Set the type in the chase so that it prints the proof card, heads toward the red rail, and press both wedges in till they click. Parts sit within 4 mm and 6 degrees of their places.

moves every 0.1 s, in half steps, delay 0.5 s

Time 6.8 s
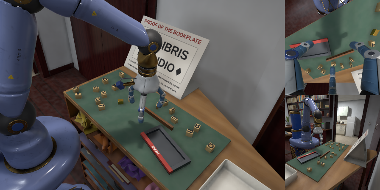C538 R507630394499600499526501597101t500438647i549529647m451529647e436527373

R512510517501514497500t500510496i490495489m510495489
Rt500511492i490495493m510495493
Rt500512489i490495497m510495497
Rt500512489i495497499m505497499
Rt500510494i496497500m504497500
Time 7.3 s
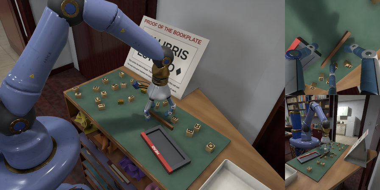C538 R519647408500600499570501572068t500451647i534519642m466519642e453539389

Rt500507497
Rt500505499i498499500m502499500
Rt500504500
Rt500499501
R500504500t500503500
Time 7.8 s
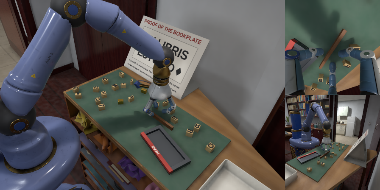C538 R520647410501600499572500569037t500469634i521512633m479512633e454541390

R498518501
R499534503
R499538503
R498532501t500502500i497499500m502498500
R496520500t500504500i496497500m504497500
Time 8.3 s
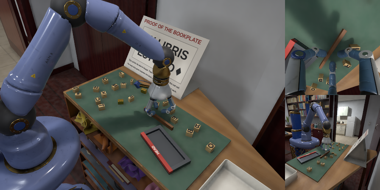C538 R520647410501600499572500569030t500475633i519511633m481511633e454541390

R498508501t500504500i496497500m504497500
Rt500504500i496497500m505498500
Rt500504500i495498500m505498500
Rt500504500i495498500m505498500
R500500500t500499500i495497500m505497500
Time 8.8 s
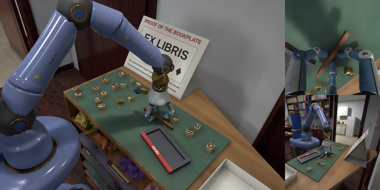C538 R520656410501600499572500569026t500479633i518511633m482510633e457544392

Ri495497500m505497500
R500498500i495496499m505496499
R500496500i500499499m505496499
R500488500m505496499
R501480497t500504498i497498498m502498498
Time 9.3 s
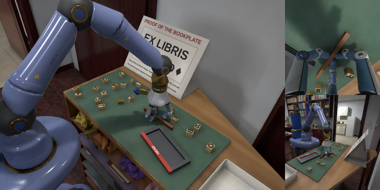C538 R520656410501600499572500569013t500484633i512508633m488508633e457544392

R502466490500502500500t500506497i494496496m504497495
R504458479500504500500t500507496i491495494m506496493
R505454456497508499500i493495496
R509458431497512497500i494495495
R510476404494518496500e486480473
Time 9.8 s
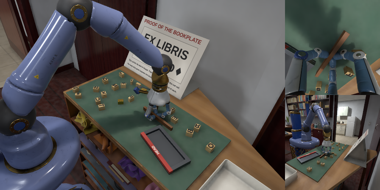C538 R520654410501600499572500569009t500481633i509506633m494504634e457543392

R511494386494520496500e496488476
R509512391494520496500
R509522406495518498500
R507526431495512498500
R504524455497508497500
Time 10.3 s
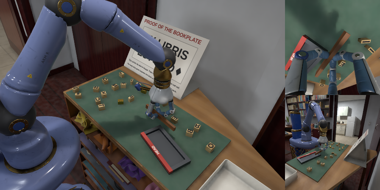C538 R521644398502600498577499564006t500483632i506505632m494505632e453538387

R500514476497504499500
hold
hold
hold
hold
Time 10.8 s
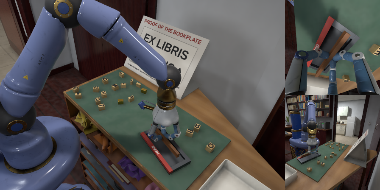C538 R524648374504600493586500551005t500483632i506505632m494505632e455537381

R503506503498498495500
R506512504498498490500
R503512503499498492500
R500510500
R499506503
R499504507
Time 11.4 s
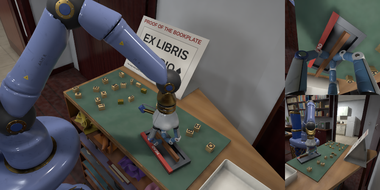C538 R524650372505600492586500550005t500483632i506505632m494505632e456538381

R499504507505500502500
R499504503508500503500
R500504500509500505500
R500504500509500505500
R500504500
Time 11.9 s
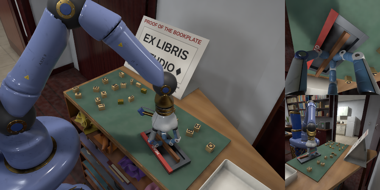C538 R524652373509599491586496552005t500483632i506505632m494505632e456538382

R500502500503500501500
hold
hold
R499500498t500503499i497498498m503498498
R499502498t500499500i499500500m501500500
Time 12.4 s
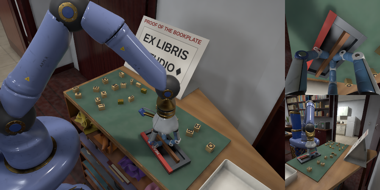C538 R524654374506600498586496551005t500483632i506505631m494505632e458539379

R500500500i501500500m499500500
R500496500t500498500i502501500m498501500
R500490500t500498499m498501499
R502486499t500501499i500500499m500500499
R502478499t500496500i505503500m495503500
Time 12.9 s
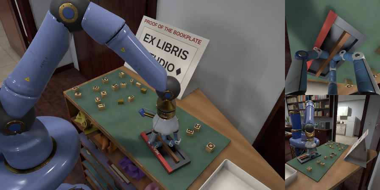C538 R524654373506600499586496551006t500483632i506505632m494505632e458539379

R500472500t500490501i513507500m487507500
R501466506500498500500t500488501i515508501m485508501
R505462517501496502500t500494500i512506501
R513470536499492503500t500499500
R521482554499488503500t500502500m497501500
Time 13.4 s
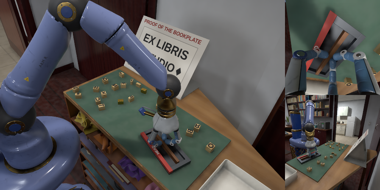C538 R524652373506600498586496551010t500481632i508506632m492506632e458538378

R531494576500482504500t500502500
R537502589502478505500
R535510585502478504500
R529516570501482502500
R521518554501488502500
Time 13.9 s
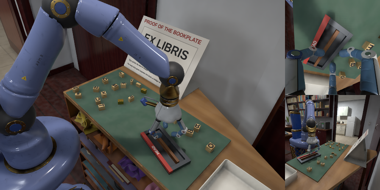C538 R526644379505600498584497555040t500470633i523514633m477514633e454536379

R515516535501492502500
R507510516
R502502505
hold
hold
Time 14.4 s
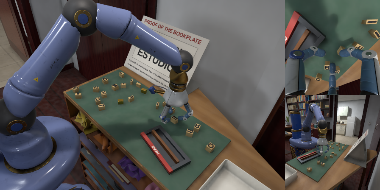C538 R535646399501600499573500569040t500472633i524514633m476514633e462545387

R499514498500504500500
R500526500500506500500
R502528499
R502520499t500503500i498498500m503498500
R500510500500502500500t500505500i496497500m504497500
R498504501t500505500i496497500m504497500
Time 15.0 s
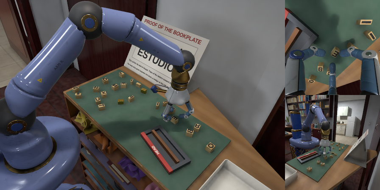C538 R536647403500600499571500570040t500472633i524514633m476514633e464548389

Rt500504500i496497500m505497500
Rt500503500i496497500m504498500
Rt500503500
Rt500499499i498500499m502500499
Rt500500498i496499497m505498497
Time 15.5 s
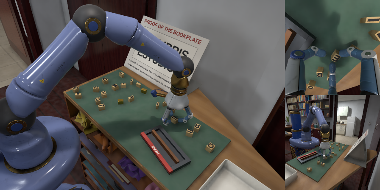C538 R536653403500600499573500568035t500475633i522513633m478513633e466550390

Rt500502498i493497496m507497496
Rt500504498i492496495m508496495
R500498500
R500492500t500501499
R500482500
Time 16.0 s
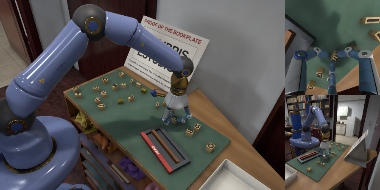C538 R536653403500600499574500568027t500479633i520510633m481510633e466550390

R499470498500496500500
R495460493500490500500
R485454485500474500500
R472454471500454500500
R458464459500434500500
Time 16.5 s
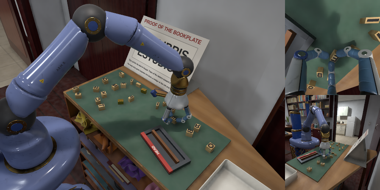C538 R536652403500600499574500568023t500482630i520508632m481508632e466550389

R451482452500418500500
R445496450499408503500
R444500446499408503500e465468461
R449504448498412501500
R454510455498420501500
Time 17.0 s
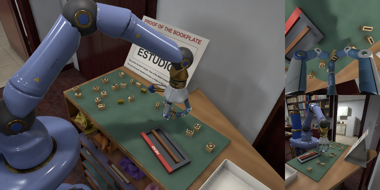C538 R533642399501600500559500581024t500482630i520508632m481507632e461543385

R464516463498438501500
R474516476500458500500
R484512488501476502500
R493506494
R499502498498498501500
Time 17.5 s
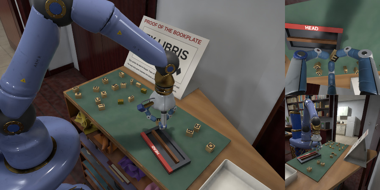C538 R519640387501600500483500599024t500482630i520507632m481507632e451533373

hold
hold
R500500500
R499508498
R497516499500498500500
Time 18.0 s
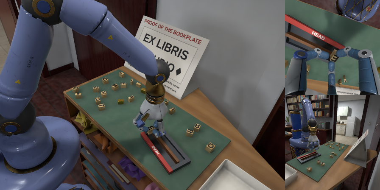C538 R513644381501600501450500587024t500482630i520507632m481507632e449531369

R498518501
R499514503
R503508503
R506504504
R504506505
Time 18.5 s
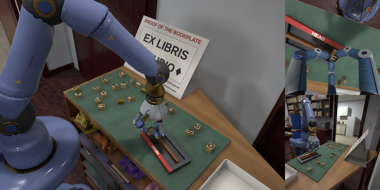C538 R513645381501600500450501587024t500482630i520507632m481507632e449532369

R502510504
R498512501
R496510502
R496506500
R497504499
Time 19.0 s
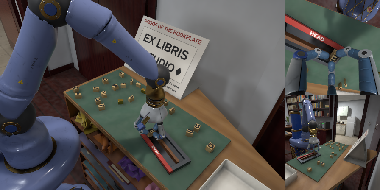C538 R514648381501600500449501586024t500482630i520507632m481507632e451533370

hold
hold
hold
Rt500499501i493499497m507499497
R500502500t500496501i497501498m503502498
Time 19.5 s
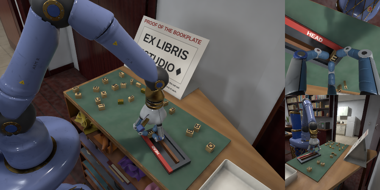C538 R513650382501600500449501586024t500482630i520507632m481507632e452533371

R500500500t500493503i501504500m498504500
R500496500t500496502
R500484500t500494502i505506501m495506501
R498474501
R493468505500504500500m497503500
R487466515500512500500i501501500
R470478537500528500500
R451492558500546500500
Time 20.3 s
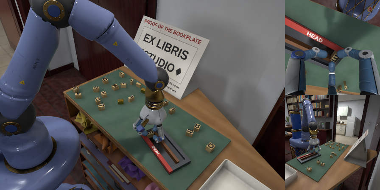C538 R513650382501600500449501586030t500476632i520510632m480510632e452533370

R433500582500562500500
R418500597501572502500
R412498602501578502500
R410498598501578502500
R409498597502578499500
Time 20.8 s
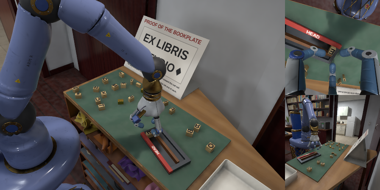C538 R510643385501600500458501591040t500472633i524514633m476514632e446530371

R408500599502580499500
R406502600503580501500
R407502597503578501500
R417508589501570502500
R430514579501562502500
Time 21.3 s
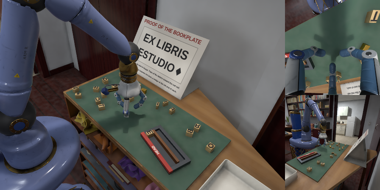C538 R489643409501600499522501598040t500472633i524514633m476514632e435527378

R453518558503546501500
R470516537503530501500
R485510520503516501500
hold
hold
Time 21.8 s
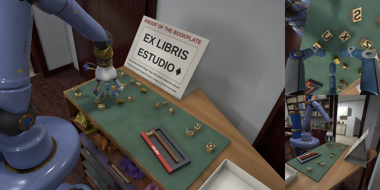C538 R464644434501600498580500560040t500472633i524514633m476514632e426528386

hold
R500512500
R500524500500502500500
R500526500
R501520497t500504500i498498500m502499501
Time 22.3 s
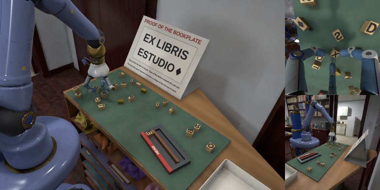C538 R456647443501600499592500538040t500472633i524514633m476514632e425530393

R501512497t500506500i496497500m504497501
Ri496497500m504497500
R500502500t500504500i495497500m505497500
Ri495498500m505497500
Rt500502500m504498500
